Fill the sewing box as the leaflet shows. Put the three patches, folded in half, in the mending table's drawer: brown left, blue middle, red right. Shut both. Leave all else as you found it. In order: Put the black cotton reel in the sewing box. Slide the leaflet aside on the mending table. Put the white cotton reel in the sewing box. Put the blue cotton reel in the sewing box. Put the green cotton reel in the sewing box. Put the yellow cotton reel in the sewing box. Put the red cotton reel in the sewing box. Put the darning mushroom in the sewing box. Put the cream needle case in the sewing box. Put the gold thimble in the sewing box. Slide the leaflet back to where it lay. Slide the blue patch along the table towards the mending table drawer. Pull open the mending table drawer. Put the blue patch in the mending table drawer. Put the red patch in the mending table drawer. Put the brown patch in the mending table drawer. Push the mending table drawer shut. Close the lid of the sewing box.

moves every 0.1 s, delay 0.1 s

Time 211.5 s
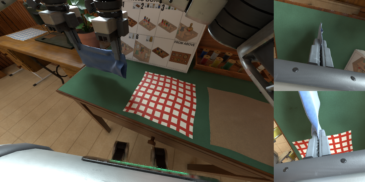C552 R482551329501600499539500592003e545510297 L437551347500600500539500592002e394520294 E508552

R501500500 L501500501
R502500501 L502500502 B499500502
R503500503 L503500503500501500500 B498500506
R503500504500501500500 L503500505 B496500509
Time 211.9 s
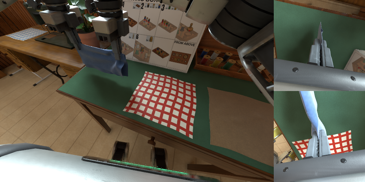C552 R483551329501600499539500592003e546510297 L438551347500600500539500592002e395520294 E508552

R504501505 L505500507500501500500 B495500511
R507501506500502500500 L508500509500502500500 B494500513
R509500507500503500500 L511500511500502500500 B494500516
R511500508500503500500 L512501512500502500500 B493500518
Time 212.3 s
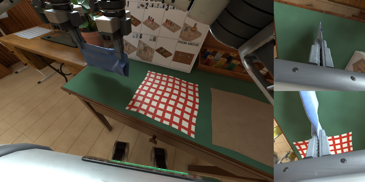C552 R485551331501600499541501591003e547510298 L441551351500600500542500591002e399520297 E508552

R512500509500503500500 L514501513501503500500 B492500520
R514500510500503500500 L517500515501504500500 B491500521
R516500510500503500500 L519500516500504500500 B491500522
R518500510500504500500 L520500516500504500500 B491499522
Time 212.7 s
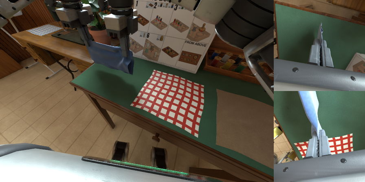C552 R490551335501600499545501589003e550511298 L446551356500600500545500589002e405519302 E508552

R518500509500504500500 L521500516501504500500 B491499522
R519500509500504500500 L522500515501504500500 B491500522
R518500509500504500500 L522500515500504500500 B491500522
R518500508500504500500 L521500515500504500500 B492500521
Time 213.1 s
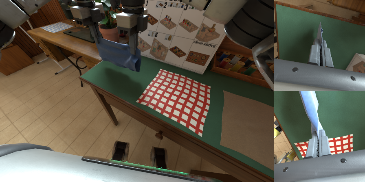C552 R498551339500600499550501587003e555511299 L455551363500600500551500586002e415518307 E508552

R518500507500504500500 L522500513500504500500 B492500519
R518500506500504500500 L521500512501504500500 B493500517
R516500505500504500500 L520500510501504500500 B494500515
R515500504500504500500 L519500509500503500500 B495500513
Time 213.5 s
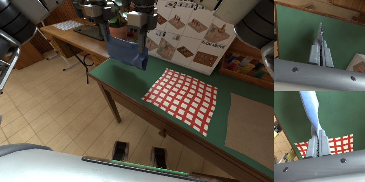C552 R506551343500600499555501583003e561511298 L465551369500600500556500583002e426517312 E508552

R513500503500503499500 L516500507500503500500 B496500511
R512500502500502500500 L514499505 B497500508
R509500501500502500500 L511500504501502500500 B498500505
R508500500500502500500 L510500503500502500500
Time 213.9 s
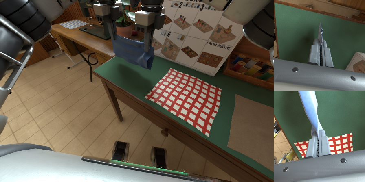C552 R512551344500600499559501581003e565511298 L472551372500600500560500580002e435516313 E508552

R506500499 L507500502
R504500499500501500500 L505500501500501500500
R502500499500501500500 L503500500
hold
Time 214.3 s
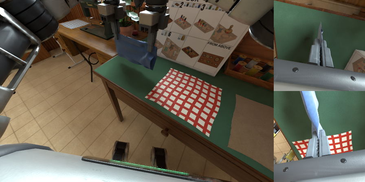C552 R514551344500600499561501579003e567512298 L475551373500600500562500579002e439515314 E508552

hold
hold
hold
hold
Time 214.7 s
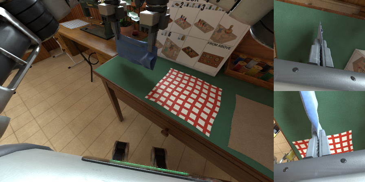C552 R515551344500600499561501579003e568512298 L476551373500600500562500579002e439516314 E508552

hold
hold
hold
R499501498 L499501498
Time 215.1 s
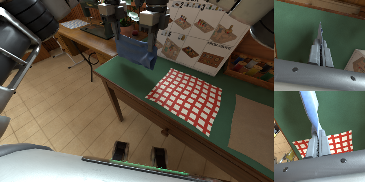C552 R515551344500600499561501579003e568512298 L476551373500600500562500579002e439516314 E508552

R498502497501500499500 L498502496501500499500
R496504494 L495504493
R493506490502499499500 L492506491502499498500
R492508488502499498500 L490507489502499498500
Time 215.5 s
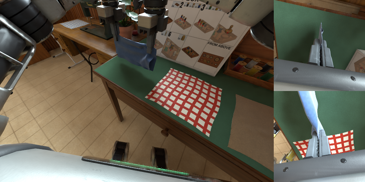C552 R513552342501600500561499579003e568512298 L474552371501600502562498579002e435517313 E508552

R491508487503499498500 L489508487502499498500
R490509487503499498500 L489509486502499498500
R490509487502499498500 L488509485503499498500
R489509487502499498500 L488508485503499498500
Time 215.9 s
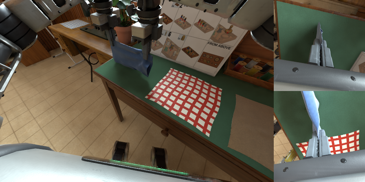C552 R509557335505600505560493580003e568513298 L469556364504600507560492580002e419522310 E508552

R490508486503499498500 L489508485502499497500
R491508486503499497500 L490508486503499497500
R491509487503499497500 L490510486503499497500
R490510487504499497500 L490510487504499497500
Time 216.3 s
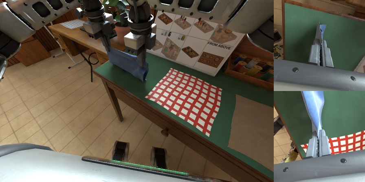C552 R505560330508599509558488580003e567513298 L465560358508599511558487580002e411525306 E508552

R490510487505500497500 L490510487505500496500
R491510488506500496500 L491511488506500496500
R491511488507500495500 L491512488506500495500
R491511488507500495500 L492512488506500495500
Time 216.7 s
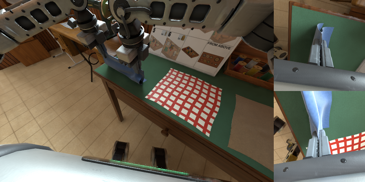C552 R501565324514597518557478579003e564513298 L461564353513597519557477579002e400529300 E508552

R490511488506500495500 L492511487507500495500
R491511488506500495500 L492511487507500495500
R491512488507500495500 L491510488507500495500
R491512488507500495500 L491510489506500495500
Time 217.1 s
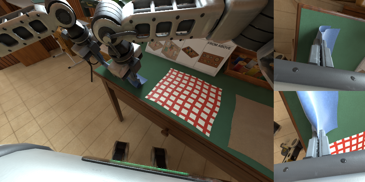C552 R497570319521594527555466576003e558512299 L457569347520593529555464576002e390532290 E508552

R491511488507500495500 L491511488506500495500
R491510488507500495500 L491512488507500495500
R491510487506500495500 L492511488507500495500
R491510488506500496500 L492509488506501495500
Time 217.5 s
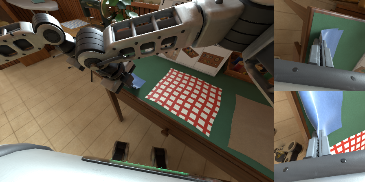C552 R493575314528588537552453572003e549512299 L453574342527588539551453572002e382534279 E508552

R493509490506500496500 L492508489505501496500
R494507492504500496500 L493507492504500496500
R496506493503500497500 L495506494504500497500
R497504495 L497504495
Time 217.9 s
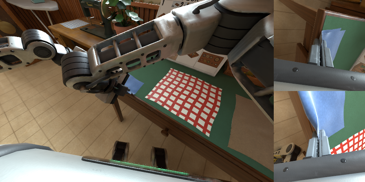C552 R490578309533584544549445568003e541513297 L450578338533583545549444567002e377533268 E508552

R498502497501500499500 L498503497501500499500
R499501499501500499500 L499502499
hold
hold
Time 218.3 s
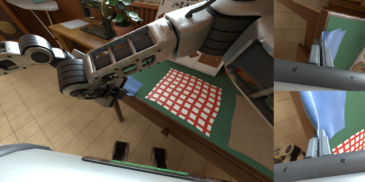C552 R489579308534582546548443567003e538514297 L450579337534582547548442566002e376533265 E508552

R500500500500500500517 L499500500500499500518
hold
hold
hold
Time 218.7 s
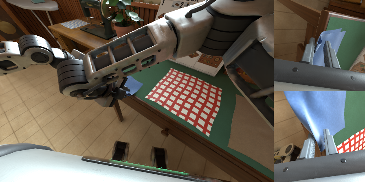C552 R489579308534582546548443567020e538514297 L449579337534582547547442567020e375533265 E508552

R500500500500500500525 L500500500500500500525
hold
hold
hold
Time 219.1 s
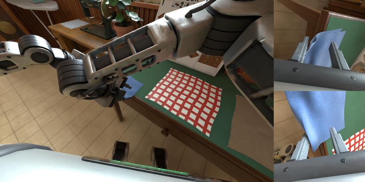C552 R489579308534582546548443567045e538514297 L449579337534582547547442567045e375533265 E508552

R500500500500500501525 L500500500500500500525
R500498500499500501500 L500498500499500501500
R500496499497500502514 L500496499498500502513
R500491499495500504500 L500492500495500504500
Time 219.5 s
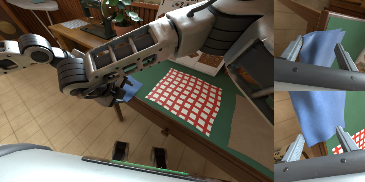C552 R489578308533583545548444567082e539513297 L449578336533583546548444567082e376533265 E508552

R500488499492500506506 L499489500492500506507
R500486500489500508500 L500487500489501508500
R499486500487500509500 L500486500487500509500e513495529
R499486500487500509500 L501486500487500510500e517493531
